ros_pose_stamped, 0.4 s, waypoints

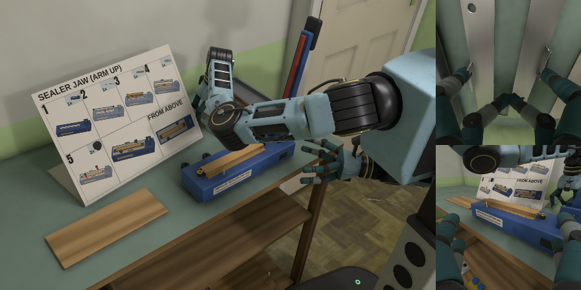R 206 196 92, 56 83 -2, 83 -56 1, 112, tips 19 -66 131, 19 66 131, -19 66 131, -19 -66 131. L 599 327 24, 24 10 -97, -39 92 0, 79, tips 19 44 131, 19 -52 132, -19 -4 131, -19 6 131. Base. Camera -430 750 757, 71 -33 -62, -39 -92 4
right_pose: {position: {x: 0.2060, y: 0.1958, z: 0.0924}, orientation: {x: -0.628, y: -0.337, z: -0.620, w: 0.329}}
right_gripper: {position: 0.1117}
right_thumb: {thumb_x: 0.0186, thumb_y: -0.0659, thumb_z: 0.1311}
right_index: {index_x: 0.0186, index_y: 0.0657, index_z: 0.1312}
right_middle: {middle_x: -0.0186, middle_y: 0.0657, middle_z: 0.1312}
right_ring: {ring_x: -0.0186, ring_y: -0.0658, ring_z: 0.1312}
left_pose: {position: {x: 0.5992, y: 0.3275, z: 0.0241}, orientation: {x: -0.196, y: 0.972, z: 0.025, w: 0.128}}
left_gripper: {position: 0.0794}
left_thumb: {thumb_x: 0.0186, thumb_y: 0.0439, thumb_z: 0.1309}
left_index: {index_x: 0.0186, index_y: -0.0517, index_z: 0.1317}
left_middle: {middle_x: -0.0186, middle_y: -0.0036, middle_z: 0.1309}
left_ring: {ring_x: -0.0186, ring_y: 0.0057, ring_z: 0.1309}
base: {forward: 0.0000, left: 0.0000, turn_left: 0.000}

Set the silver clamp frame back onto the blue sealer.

right_pose: {position: {x: 0.2059, y: 0.1957, z: 0.0924}, orientation: {x: -0.627, y: -0.338, z: -0.620, w: 0.328}}
right_thumb: {thumb_x: 0.0186, thumb_y: -0.0658, thumb_z: 0.1312}
right_ring: {ring_x: -0.0186, ring_y: -0.0657, ring_z: 0.1312}
left_pose: {position: {x: 0.5988, y: 0.3282, z: 0.0319}, orientation: {x: -0.197, y: 0.972, z: 0.027, w: 0.127}}
left_gripper: {position: 0.0648}
left_thumb: {thumb_x: 0.0186, thumb_y: 0.0144, thumb_z: 0.1260}
left_index: {index_x: 0.0186, index_y: -0.0056, index_z: 0.1248}
left_middle: {middle_x: -0.0186, middle_y: 0.0331, middle_z: 0.1020}
left_ring: {ring_x: -0.0186, ring_y: -0.0302, ring_z: 0.1039}
base: {forward: -0.0001, left: 0.0000, turn_left: 0.000}
